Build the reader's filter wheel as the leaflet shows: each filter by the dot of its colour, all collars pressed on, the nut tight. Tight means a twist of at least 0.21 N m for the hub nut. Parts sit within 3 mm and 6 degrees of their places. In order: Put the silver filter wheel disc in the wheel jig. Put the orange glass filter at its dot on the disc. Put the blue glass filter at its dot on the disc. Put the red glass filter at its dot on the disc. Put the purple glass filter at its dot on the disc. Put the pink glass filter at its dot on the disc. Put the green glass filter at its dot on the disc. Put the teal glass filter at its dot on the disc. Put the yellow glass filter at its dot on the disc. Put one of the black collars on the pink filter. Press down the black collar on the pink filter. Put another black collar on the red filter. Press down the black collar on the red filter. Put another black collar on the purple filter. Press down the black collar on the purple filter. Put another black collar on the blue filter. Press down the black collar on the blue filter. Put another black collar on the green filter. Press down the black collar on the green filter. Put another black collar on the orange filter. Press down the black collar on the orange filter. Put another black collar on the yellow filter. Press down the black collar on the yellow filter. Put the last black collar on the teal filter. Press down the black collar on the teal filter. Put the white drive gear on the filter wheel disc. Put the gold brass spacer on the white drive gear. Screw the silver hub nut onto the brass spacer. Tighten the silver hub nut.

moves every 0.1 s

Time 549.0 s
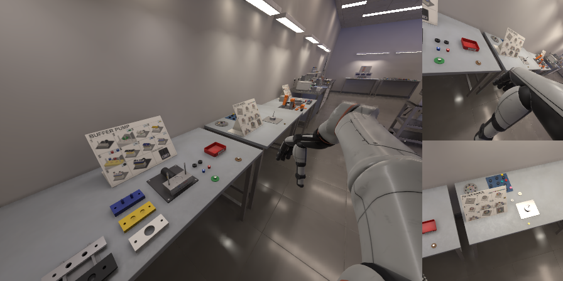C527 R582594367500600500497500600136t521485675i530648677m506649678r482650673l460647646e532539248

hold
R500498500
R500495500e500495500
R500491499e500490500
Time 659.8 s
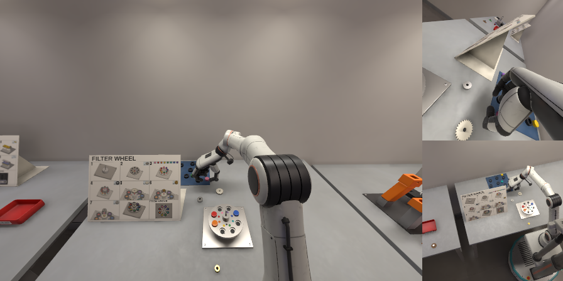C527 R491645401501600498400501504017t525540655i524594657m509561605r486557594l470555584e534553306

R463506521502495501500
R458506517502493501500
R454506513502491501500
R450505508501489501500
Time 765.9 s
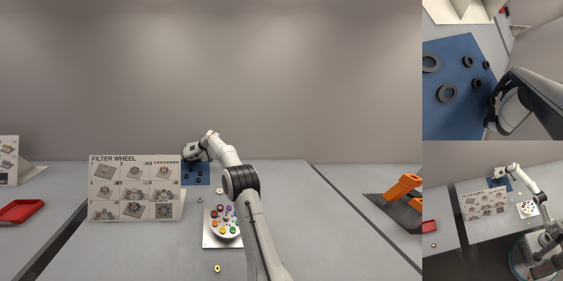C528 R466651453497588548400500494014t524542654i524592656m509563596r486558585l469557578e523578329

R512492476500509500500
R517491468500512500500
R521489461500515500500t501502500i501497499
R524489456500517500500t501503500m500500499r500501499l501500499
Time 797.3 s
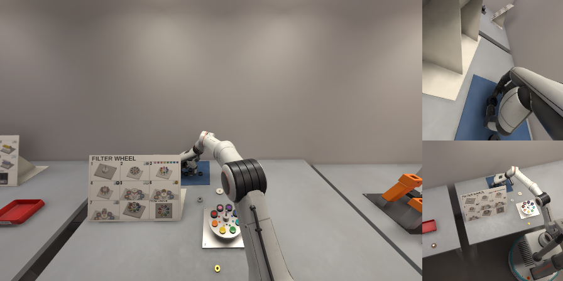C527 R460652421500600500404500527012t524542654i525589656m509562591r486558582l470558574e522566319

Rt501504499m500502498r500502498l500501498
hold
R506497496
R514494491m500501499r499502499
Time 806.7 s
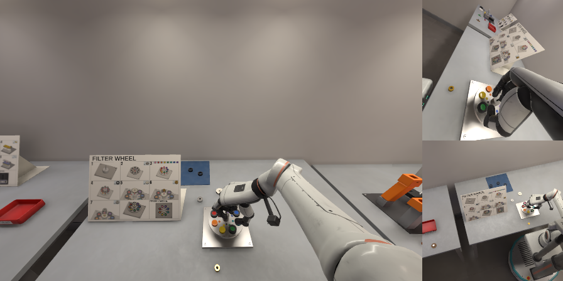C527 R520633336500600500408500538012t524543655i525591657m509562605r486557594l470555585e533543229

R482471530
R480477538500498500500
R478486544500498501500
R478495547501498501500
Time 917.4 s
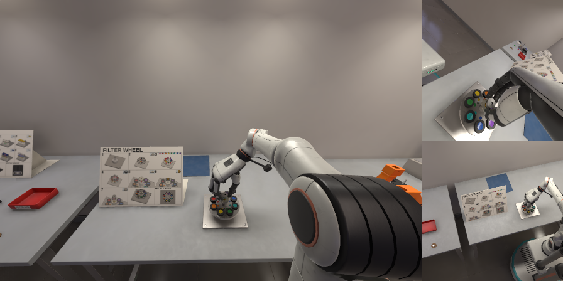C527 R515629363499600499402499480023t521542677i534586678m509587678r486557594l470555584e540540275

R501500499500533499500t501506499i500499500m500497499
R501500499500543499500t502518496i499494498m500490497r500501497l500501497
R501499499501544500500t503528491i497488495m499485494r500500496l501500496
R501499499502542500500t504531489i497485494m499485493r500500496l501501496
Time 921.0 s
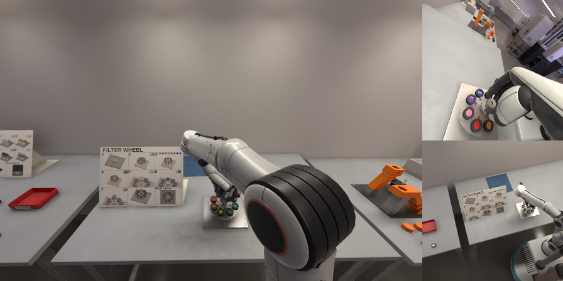C527 R515629363501600499595499470022t521542677i534585678m508585678r485561579l469559572e527542280

R501498498500459501500t500499500i500502501m500502500
R501499498500452501500t500497500i500504500m500504500
R501499499500452501500t500495499i500507500m500508499r500498506l501498505
R501499499501451501500i499506500m500507500r500498505l500498504
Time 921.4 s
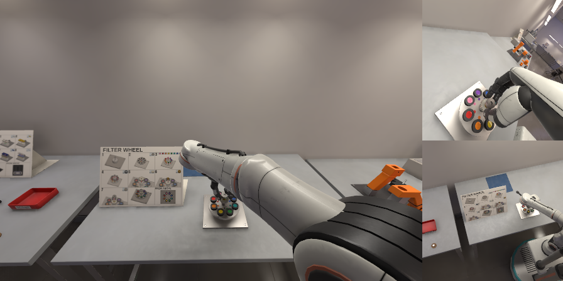C527 R515629363501600498591500540032t521538677i534591678m508591678r486560582l469558575e536538262

R501499499501451501500t500499500r500497509l501497508
R500499498501452501500t500502500r500500506l500499505
R500499498501453502500m501500500r500500505l501500504
R501499499502460502500r500500503l501500502
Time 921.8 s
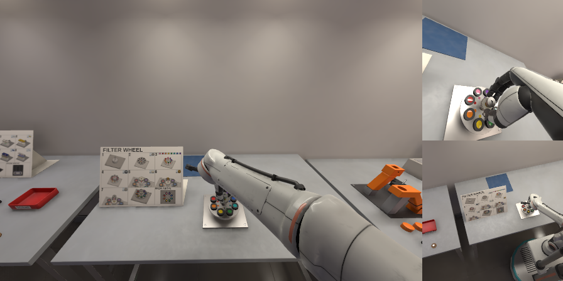C527 R515629363501600498543502590033t521539676i533593678m509594678r486559590l469556581e546540242

R501498499502470502500r500500503l501500502
R500499499501473502500l500500502
R501499500501475501500r500499502l500500502
R501498501502477501500
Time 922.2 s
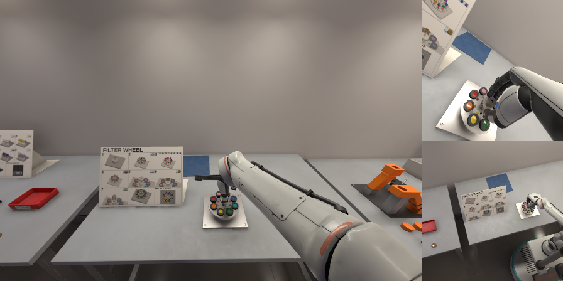C527 R515629363501600498503502600033t521539676i533593678m509594678r486558593l469556584e546542233

R501498500502479502500r500499501l501499501
R502499500501480502500
R502499501501480501500
R501499501501480501500
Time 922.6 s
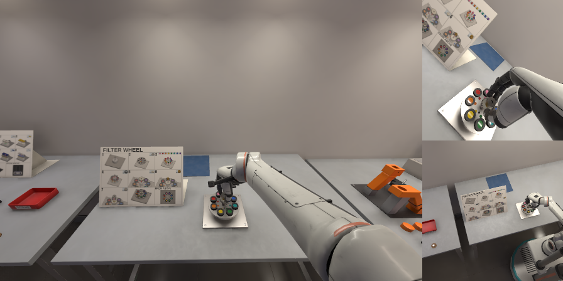C527 R515629363501600499472501596033t521539676i533593678m509594678r486557593l470555584e542542232

R501499500500479501500
R501499500500479501500
R501499501500479501500
R501500501500478502500
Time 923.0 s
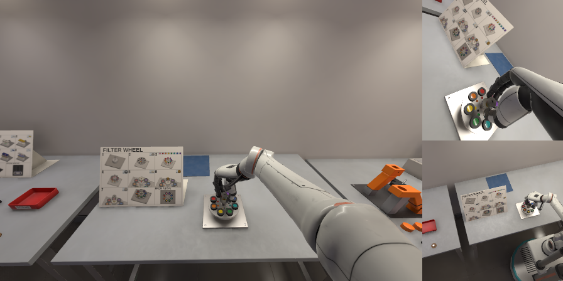C527 R515629362501600499442501582033t521539676i533593678m509594678r486557593l470555584e539540237

R500499501500475502500
R501499501500473501500
R501499501500471501500
R501500501499466501500
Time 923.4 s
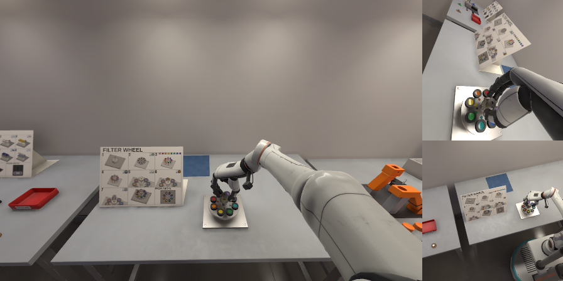C527 R515629362500600500417500555033t521539676i533593678m509594678r486557593l470555584e538538248

R501500501499462501500
R501500501499458501500t500504500i500495500m500495500
R501500501499454501500
R501500501498461501500t500504500i500494500m500495500
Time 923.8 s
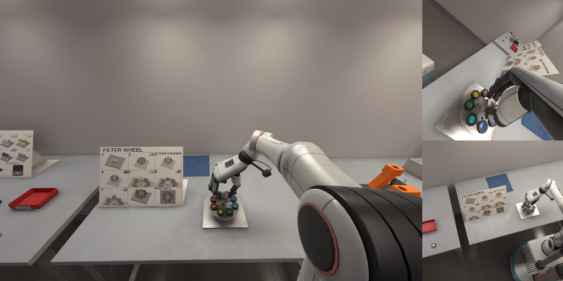C527 R515629362500600501400500493026t522542676i534589678m509590678r486557593l470555584e540539269

R500501501498479500500t500503500i500494500m500494500
Rt500499500i500494500m500495500
R500500500499502500500i500499500m500494500
R501500500499516500500t501511497i499495498m499496498r500500499l500500499
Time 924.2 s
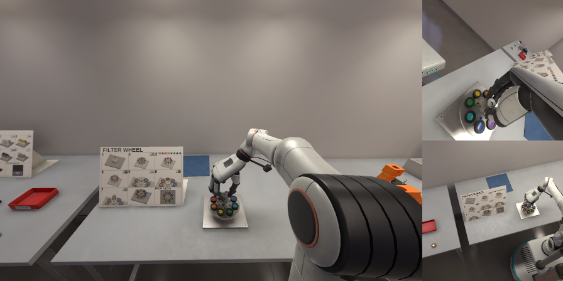C527 R515629363499600499402499480023t522541677i534585679m509585679r486557593l470555584e540540275

R502500500499533500500t502524493i498490496m499492495r500500496l501501496
R502500499500543500500t503533489i497485494m499487493
R501499498501544499500t503531490r500500496l501501496
R501499498502541499500m499486494r500500496l501501497
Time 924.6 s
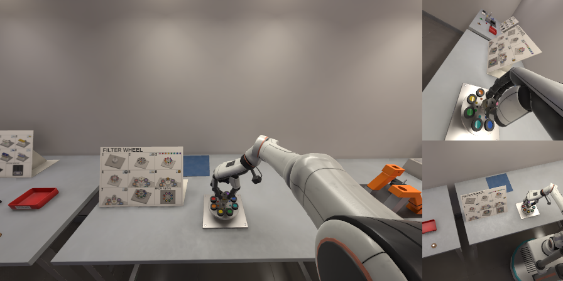C527 R515629363500600497409501541019t520544676i533584678m509586678r486557589l470556580e539538259

R501499499503537499500t505529490r500501496l501501497
R501499499502533499500i498485495r500501496l500501497
R501499499502531500500r500501496l500501497
R501499499502527499500
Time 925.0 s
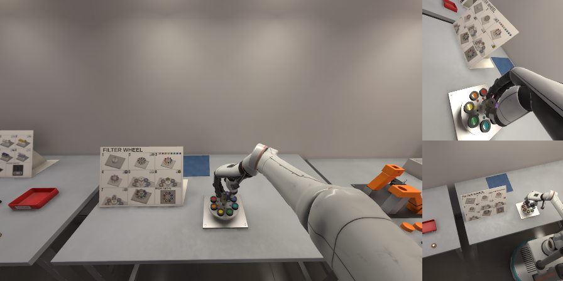C527 R515629363499600498435501576019t521545676i534585678m509586678r486558584l470558576e538539242

R501500499502523499500r500501496l500501497
R501500499501521499500
R501500499501522499500
R501500499501521499500r499502498l500501499
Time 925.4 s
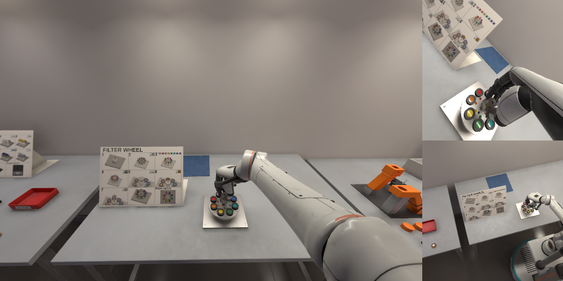C527 R515629363499600499465500594019t521545676i534585678m509586678r486559581l469559573e540541234

R501500499501520499500
R501500499500520499500
R501500499500520499500
R501500499500521499500
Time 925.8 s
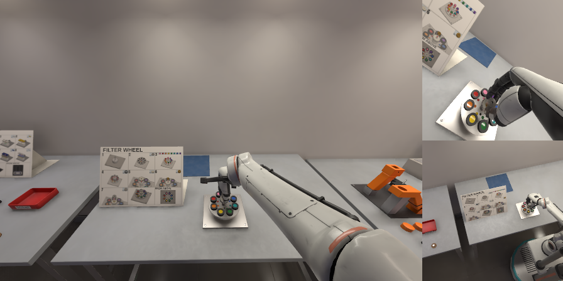C527 R515629363499600500499500600019t521545676i535585678m509586678r486560580l469560573e544542231

R501500499500523499500
R501500499499525499500
R502500499499526498500
R502499499499528498500
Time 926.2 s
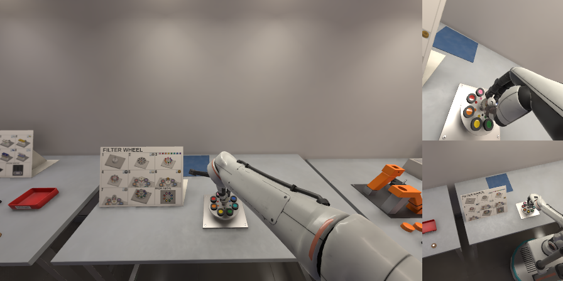C527 R515629363499600500538500593019t522545676i535585678m509586678r486560580l469560573e547541236

R501499499499537499500
R501499500499544499500i496483494r500501499
R501499500499547499500
R502499500499549499500
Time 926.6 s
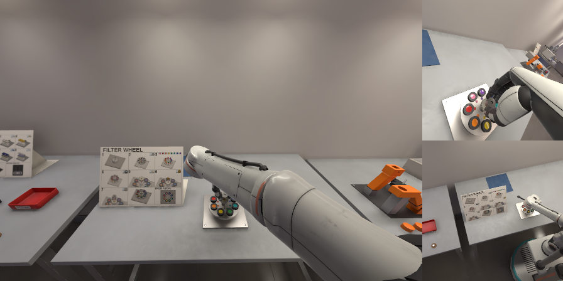C527 R515629363499600502588500548019t522544676i534585678m508585678r486561579l469560573e542538252

R502498500498548499500
R502498500498547499500
R502498500498548500500
R502498499498541500500
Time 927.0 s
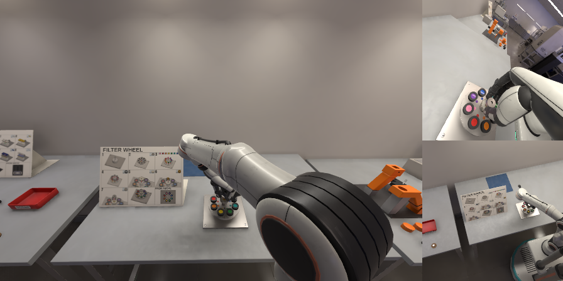C527 R515629363501600501597500477019t522544676i534584678m508584678r486561579l469560573e530540273

R502498499498523500500
R502498499
hold
hold
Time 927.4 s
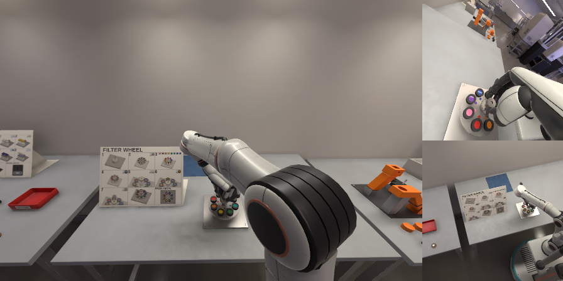C527 R515629363501600500594499465019t522544676i534584678m508584678r486561579l469560573e528542279

R502498499499503501500t502520494i498490496m500492496
R502498499500505501500t500505499i499498499m500498499
R502498499500500501500t500499500i500501500m500501500
R502498499500492501500t500499500i500501500m500501500
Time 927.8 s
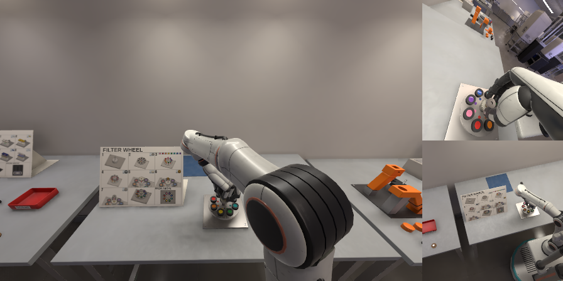C527 R515629363500600500593500464023t522542677i534586678m508586678r486561579l469560573e527542280

R502498499500474500500t501499500i500502500m500502500
R501499499500457500500t500499500i500503500m500503500
R501499498500450501500t500496500i500507500m500507500r500499502l500499502
R501499498500448501500r500495505l501497507
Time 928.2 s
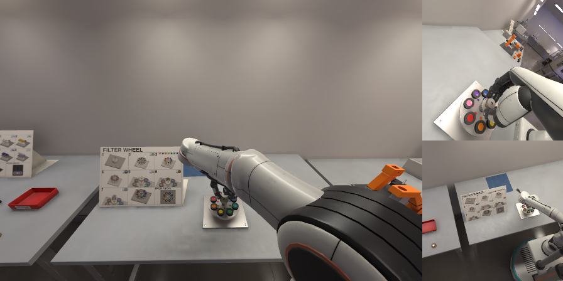C527 R515629363500600499596500527031t522539677i534591678m508591678r486560581l469559574e534539266

R501499498501448501500t499498500r500497508l500498505
R500499498501450501500t500502500r500499505l501498507
R500499498501453501500r500500503l501499506
R500499499501458502500t500502500r500500503l501498504
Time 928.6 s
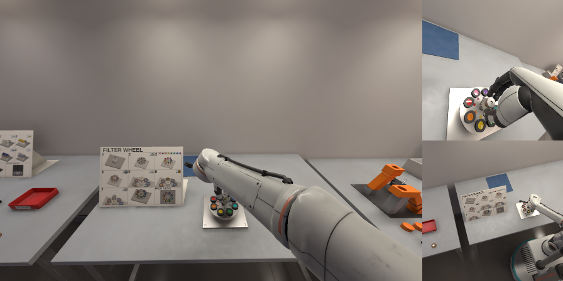C527 R515629363501600498553501585032t522539677i534593678m508593678r486557588l469556582e545539245

R500499499501464502500l501500502
R501499499502471501500r500500503l501500502
R501499499502476501500r500500503
R501499500501478502500r500500503
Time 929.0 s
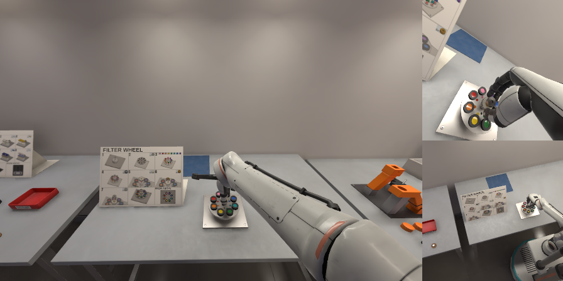C527 R515629362501600499512501599032t522540677i534593678m509593678r486557591l470556585e546541234

R501498501501478502500r500500503
R501499500501479501500
R501499500501480501500
R501499500501480502500
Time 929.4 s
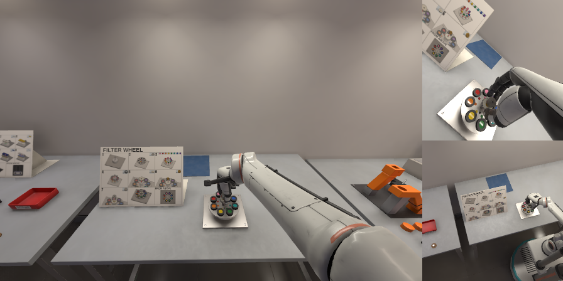C527 R515629362501600499480501598032t522540677i534593678m509593678r486557594l470556585e543542232

R501499501501480502500
R501499501500479501500
R501499501500479501500
R501499501500478502500
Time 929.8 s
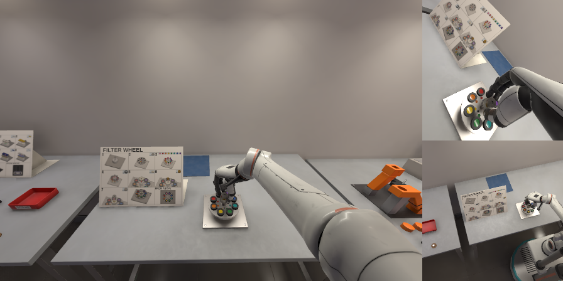C527 R515629363501600500449501586032t522540677i534593678m509593678r486557594l470556585e539541235

R501499500500477502500
R501499501500476501500
R501499501500474501500
R500500501499468501500
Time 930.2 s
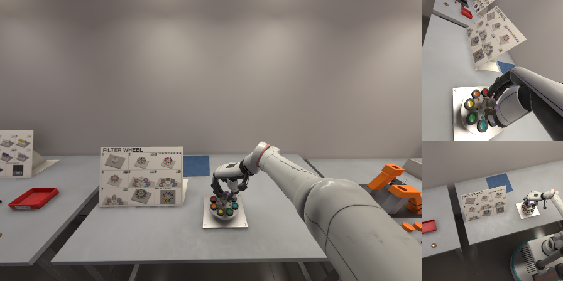C527 R515629363500600500420500559032t522540677i534593678m508593678r486557594l470556585e538539245

R501500501499464501500
R501500501499460501500
R501499501499457501500
R501499501498452501500t500505500i500495500m500495500
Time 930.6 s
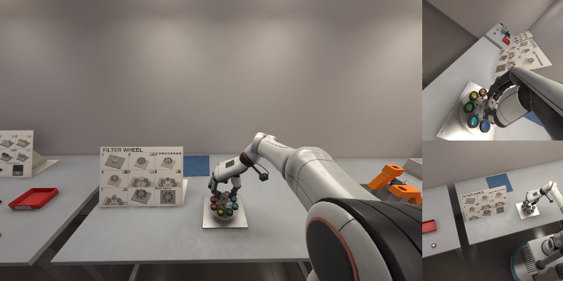C527 R515629363500600501400500500032t522540677i534593678m508593678r486557594l470556585e539538264

R500500501498450501500
R500501501498460500500t500505500i500495500m500495500
R500500501497477500500t499500500i500495500m500495500
R500500500i500495500m500495500
